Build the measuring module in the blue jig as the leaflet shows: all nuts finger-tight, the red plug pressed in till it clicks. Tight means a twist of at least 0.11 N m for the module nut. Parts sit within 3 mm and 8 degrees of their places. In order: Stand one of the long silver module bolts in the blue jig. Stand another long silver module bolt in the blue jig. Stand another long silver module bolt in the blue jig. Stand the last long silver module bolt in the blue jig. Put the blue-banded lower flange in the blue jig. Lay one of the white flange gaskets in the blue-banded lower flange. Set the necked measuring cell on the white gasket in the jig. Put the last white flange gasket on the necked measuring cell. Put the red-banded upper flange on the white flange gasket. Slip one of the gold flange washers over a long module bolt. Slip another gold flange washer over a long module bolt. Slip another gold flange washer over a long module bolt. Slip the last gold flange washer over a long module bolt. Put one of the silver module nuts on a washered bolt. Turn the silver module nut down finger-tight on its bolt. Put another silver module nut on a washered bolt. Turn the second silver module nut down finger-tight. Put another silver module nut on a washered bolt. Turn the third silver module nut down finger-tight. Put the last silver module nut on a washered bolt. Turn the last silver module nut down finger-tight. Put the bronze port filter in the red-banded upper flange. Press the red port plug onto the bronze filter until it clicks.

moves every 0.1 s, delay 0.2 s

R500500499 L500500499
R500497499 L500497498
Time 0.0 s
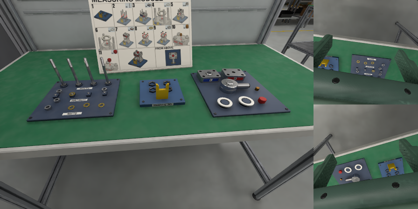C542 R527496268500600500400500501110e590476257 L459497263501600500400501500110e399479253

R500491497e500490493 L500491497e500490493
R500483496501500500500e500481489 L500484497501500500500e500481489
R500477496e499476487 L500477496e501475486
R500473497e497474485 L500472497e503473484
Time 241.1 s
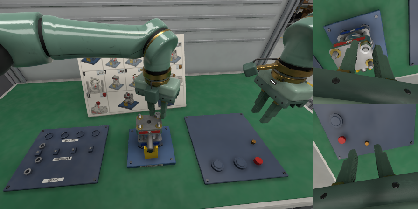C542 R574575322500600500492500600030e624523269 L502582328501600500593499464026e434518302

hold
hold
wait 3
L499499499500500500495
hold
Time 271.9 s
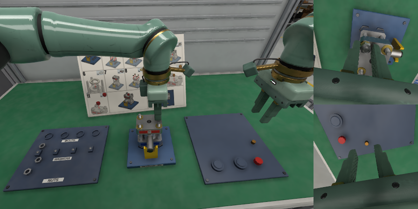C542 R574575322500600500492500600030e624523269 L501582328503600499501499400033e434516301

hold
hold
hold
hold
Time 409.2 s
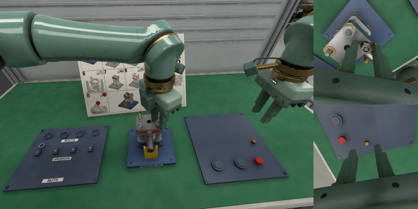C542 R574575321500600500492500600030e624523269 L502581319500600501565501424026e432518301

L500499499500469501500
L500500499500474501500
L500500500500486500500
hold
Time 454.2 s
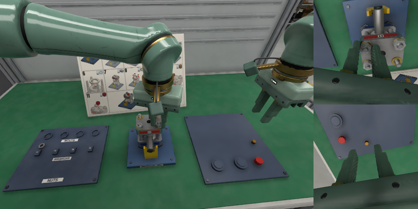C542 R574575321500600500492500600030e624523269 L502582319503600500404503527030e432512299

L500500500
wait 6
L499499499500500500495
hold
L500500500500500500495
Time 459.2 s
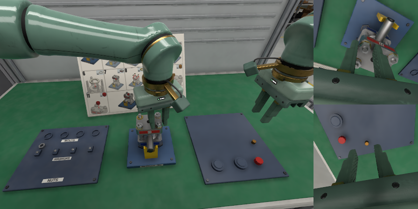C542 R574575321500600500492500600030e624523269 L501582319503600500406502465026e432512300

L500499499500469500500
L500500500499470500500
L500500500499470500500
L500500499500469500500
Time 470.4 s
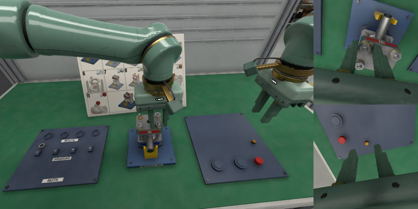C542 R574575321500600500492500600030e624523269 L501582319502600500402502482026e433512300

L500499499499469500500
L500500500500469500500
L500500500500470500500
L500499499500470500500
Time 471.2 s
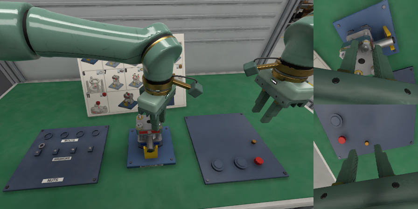C542 R574575321500600500492500600030e624523269 L501582319502600501456502410026e432513300

L500499499500469500500
L500500499500469500500
L500500500500469500500
L500499500500469500500
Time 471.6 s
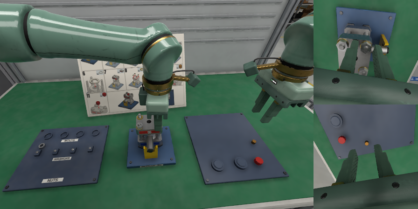C542 R574575321500600500492500600030e624523269 L502582319502600501501501400026e432514300

L500499499500469500500
L500500499499470500500
L500500499499470500500
L500500500500469500500
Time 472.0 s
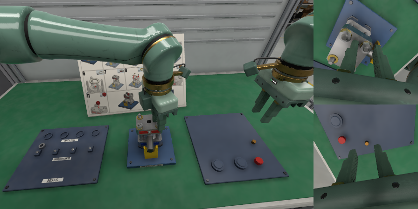C542 R574575321500600500492500600030e624523269 L502582319501600501545500411026e432515300

L500499500500469500500
L500499499500469500500
L500499499500474500500
L500500499500486500500
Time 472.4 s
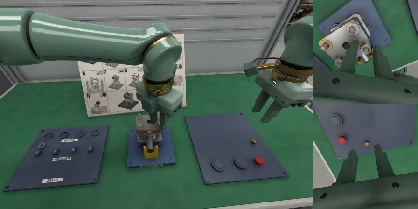C542 R574575321500600500492500600030e624523269 L502582319501600501580500441026e432516301

hold
L499499500500500500500
hold
hold
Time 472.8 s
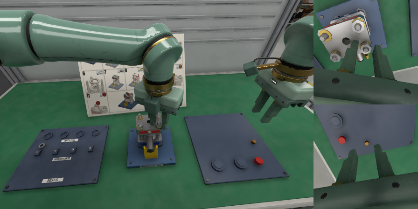C542 R574575321500600500492500600030e624523269 L502582319501600501590500456026e432517301

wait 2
L500500499500500500495
hold
L500500499500500500495
hold
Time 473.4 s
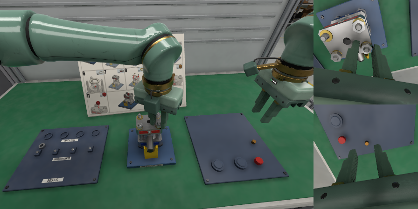C542 R574575321500600500492500600030e624523269 L502582319501600501590500456021e431517301

L500499500500500500495
hold
hold
hold
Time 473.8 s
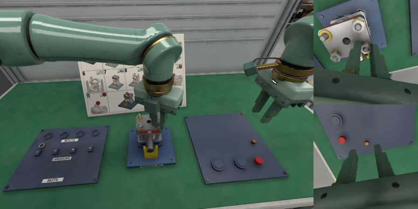C542 R574575321500600500492500600030e624523269 L502582319501600501590500456016e432517301

L500499500500500500495
hold
L500499499500500500504
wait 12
L499499500500506500500
L499499500500521500500
L500499500501534500500
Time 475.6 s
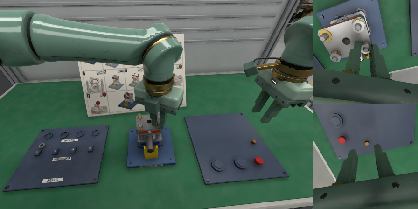C542 R574575321500600500492500600030e624523269 L502582319501600501590500455016e432517301

L500499499501540500500
L500499500501540500500
L499499500501540499500
L499499499501536499500
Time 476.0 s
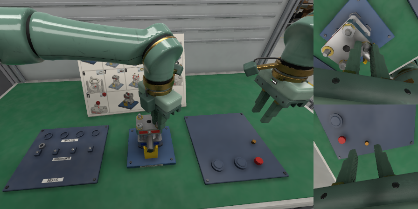C542 R574575321500600500492500600030e624523269 L502582319501600501557500418016e432516301

L500499499501526500500
L500499499500518501500
L500499499500492500500
hold
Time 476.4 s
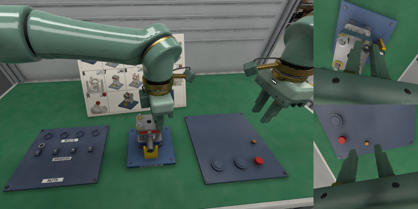C542 R574575321500600500492500600030e624523269 L502582319502600501516501401016e432515300

hold
hold
hold
L500499499500500500515
L500499499500500500510
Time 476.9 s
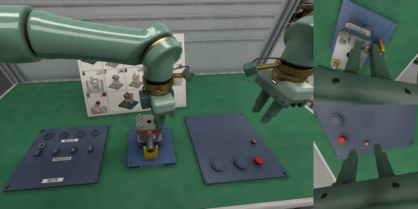C542 R574575321500600500492500600030e624523269 L502582319502600501525501403016e432515300

hold
hold
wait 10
L500500500500493500500
L500500500500481500500
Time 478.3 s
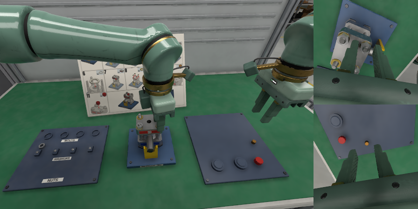C542 R574575321500600500492500600030e624523269 L502582319502600501525501403026e432515300

L499500499500472500500
L499499499500469500500
L500499500499469500500
L500500500499469500500
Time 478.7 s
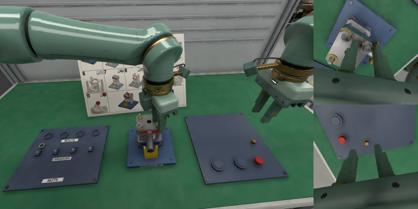C542 R574575321500600500492500600030e624523269 L502582319501600502548501412026e432515300

L500500500500469500500
L500499499500469500500
L500499499499469500500
L500500499500476500500
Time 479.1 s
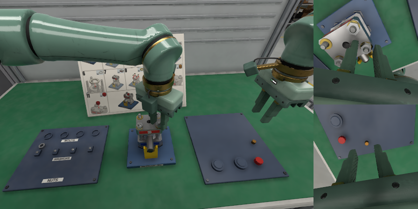C542 R574575321500600500492500600030e624523269 L502582319501600501582500443026e432516301

L500500500500489500500
hold
L499499499500500500500
hold
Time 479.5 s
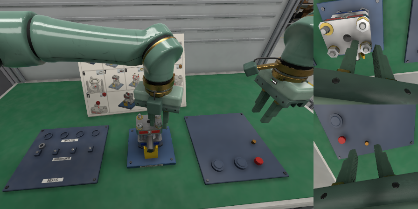C542 R574575321500600500492500600030e624523269 L502582319501600501596500473026e432517301

hold
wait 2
L500500499500500500495
hold
hold
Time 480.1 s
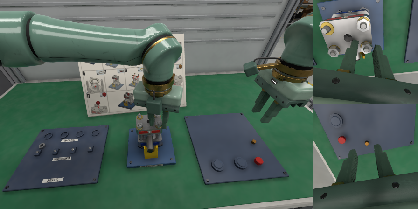C542 R574575321500600500492500600030e624523269 L502582319501600501596500473026e431517301

L500499500500500500495
hold
L499499500500500500495
hold
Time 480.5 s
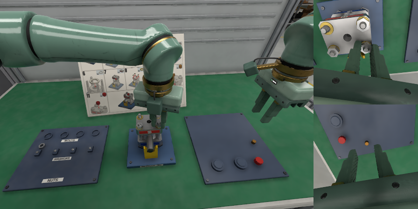C542 R574575321500600500492500600030e624523269 L502582319501600501596500473017e432517301

L500499500500500500495
L500499500500500500504
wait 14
L500499499501503500500
L500499499501507500500
L500499499500510500500
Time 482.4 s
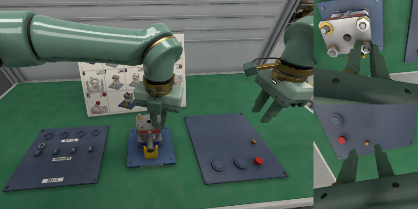C542 R574575321500600500492500600030e624523269 L502582319501600500596500473016e432517301

L500499499500510500500
L500499499500497500500
hold
hold
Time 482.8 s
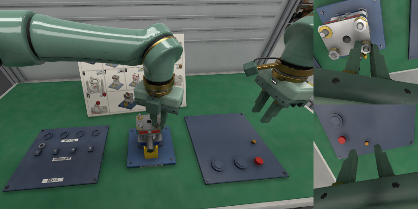C542 R574575321500600500492500600030e624523269 L502582319501600501593500463016e432517301

hold
hold
L500499499500500500515
L500499499500500500510
hold
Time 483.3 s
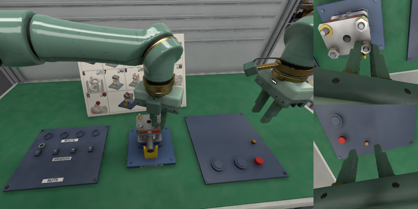C542 R574575321500600500492500600030e624523269 L502582319500600501595500468016e432517301

L500500500
hold
hold
hold
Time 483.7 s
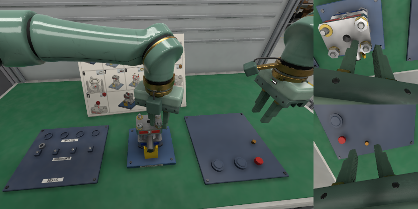C542 R574575321500600500492500600030e624523269 L502582319500600501595500468026e432517301

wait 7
L500494499
L499488499
L499482499
L497479499500501501504
L491481499500505501500
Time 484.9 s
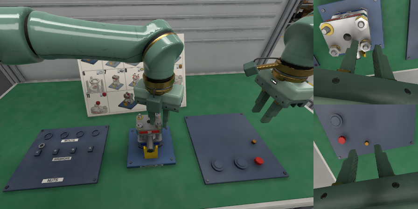C542 R574575321500600500492500600030e624523269 L502580319501600501595500468026e432515300

L485486498500509501500
L481493498500511500500
L481499499499512500500
L478502499499513500500
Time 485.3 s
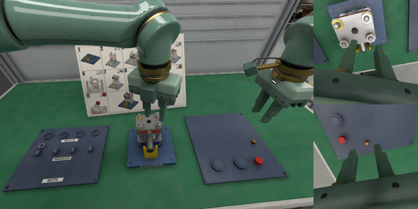C542 R574575321500600500492500600030e624523269 L499572318500600501592501461030e429511298

L475502498500515500500
L472501498500517500500
L470500498500517501504
L470501498500517501500
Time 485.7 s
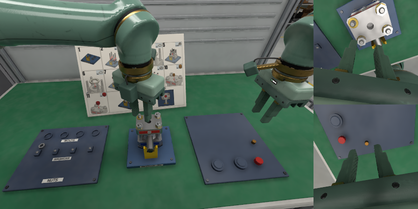C542 R574575321500600500492500600030e624523269 L489573318500600501583500444030e420511296

L471503498500518500500
L472503499500518500500
L472501499500517501500
L472501499500517501500
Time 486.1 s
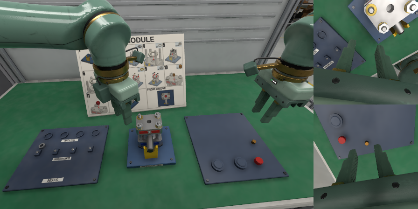C542 R574575321500600500492500600030e624523269 L476573317500600501565501424034e408511292

L472501499500518500500
L472502499500518500500
L472502499500517501504
L471502498500517501500
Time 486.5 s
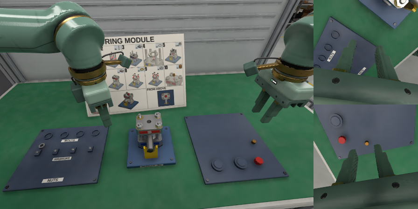C542 R574575321500600500492500600030e624523269 L464574317500600501542501409034e399511287

L471501497500518500500
L471501497500518500500
L471501498500518501500
L471501499500518501500
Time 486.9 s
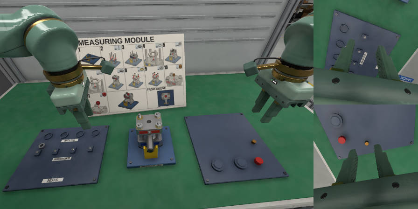C542 R574575321500600500492500600030e624523269 L452575317501600501517501401038e389513280

L471501500500517500500
L471502500500517500500
L471502499500518501505
L471502498500518501500
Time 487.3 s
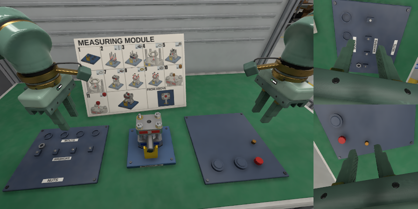C542 R574575321500600500492500600030e624523269 L439576316501600501491502400038e381514272

L471502497500518501500
L471503497500518501500
L471503498500517500500
L471502499500517500500
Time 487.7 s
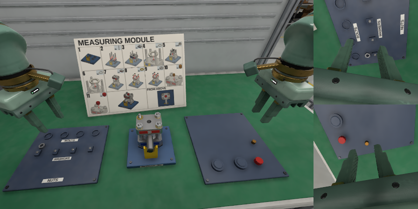C542 R574575321500600500492500600030e624523269 L426577316501600501464502407043e375517265

L471502499500518501500
L471507498500518501500
L472512498500517501500
L476520499500515501500
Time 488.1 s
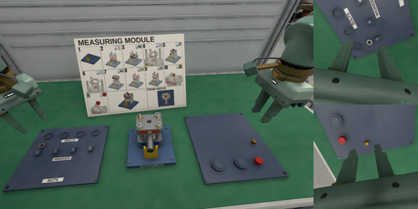C542 R574575321500600500492500600030e624523269 L414578316501600501441502419043e370521257

L482527500500512500500e494519495
L490531500e496519499
L495531500500502501500
L499529500500501501500
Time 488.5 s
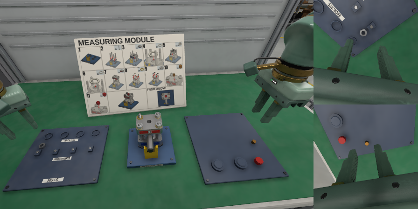C542 R574575321500600500492500600030e624523269 L403587316501600501425502434043e367527253

L501527499
L501521499
L501513499
L501506500
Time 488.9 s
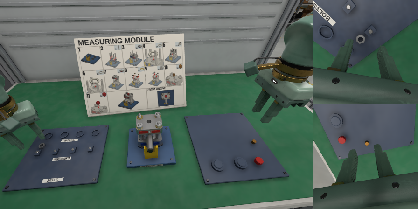C542 R574574321500600500492500600030e624523269 L402600316501600500423501436043e367531254

hold
hold
hold
L500500499
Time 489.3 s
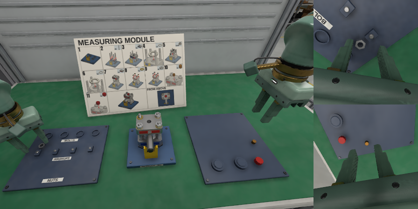C542 R574574321500600500492500600030e624523269 L403603316501600500423501436043e367532255

L499502499
L499503500
L499503500
L500503499
L500504499
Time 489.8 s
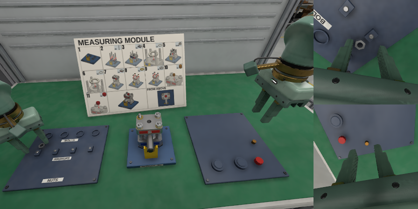C542 R574574321500600500492500600030e624523269 L402604316501600500423501436043e367532255

L500504500
L500503500
L500502500
hold
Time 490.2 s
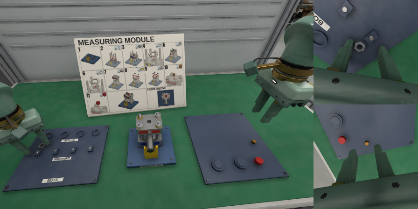C542 R574574321500600500492500600030e624523269 L402606316501600500423501436043e367533255

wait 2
L500499499500500500460
L500499499500500500460
L500499500500500500460
L500500500500500500484
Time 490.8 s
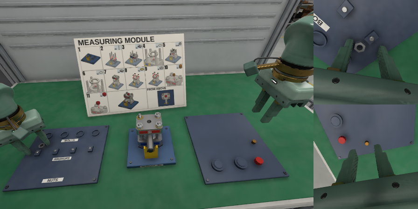C542 R574574321500600500492500600030e624523269 L402607316501600500423501436043e367533255

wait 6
L500500499
hold
hold
L499495499
L499489498
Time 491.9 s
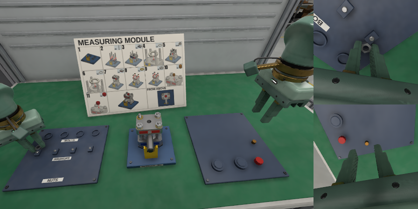C542 R574574321500600500492500600030e624523269 L402607316501600500423501436016e367533255

L500485498
L500484499500499500500
L500484501500497500500
L500484501500495500500
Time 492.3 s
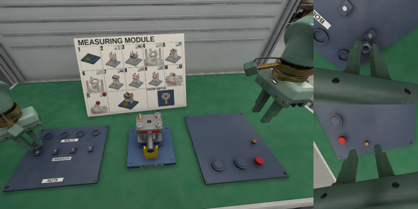C542 R574574321500600500492500600030e624523269 L402603315501600500423501436016e367532254

L501480500500492500500
L501475499500489500500
L501470499500486500500
L501467499500484500500
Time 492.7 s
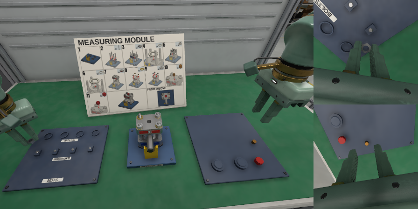C542 R574574321500600500492500600030e624523269 L402596316501600501428501430016e367531253

L505467500500483500500
L510469501500482500500e505485506
L517474503499482500500
L525479504500483500500
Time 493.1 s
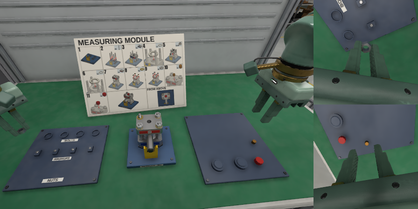C542 R574574321500600500492500600030e624523269 L403582315501600501446502416016e367527253

L534487505500483500500
L541493505500483500500
L546497506500483500500
L548499506500483499500
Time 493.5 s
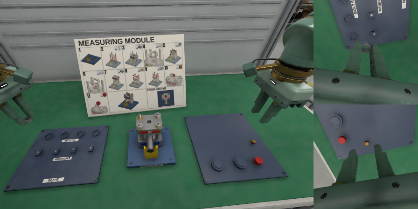C542 R574575322500600500492500600030e624523269 L414574317500600501470501405016e371522259

L548500506500483499500
L547499506501483499500
L548499507501484499500e527493528
L549499507500484499500
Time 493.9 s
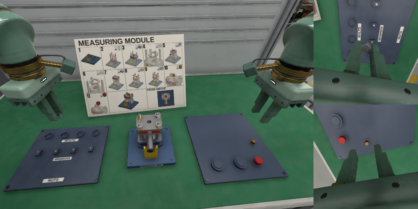C542 R574575322500600500492500600030e624523269 L434573320500600500496500400016e380518272

L549498507500483499500
L548497507501483499500
L548498507501483499500
L547500507501484499500
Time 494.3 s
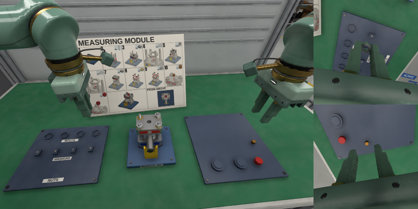C542 R574575322500600500492500600030e624523269 L455572323500600500521500402016e393516285

L543500507500485500500
L538499506500487500500
L531499504501489499500
L524501503501491499500
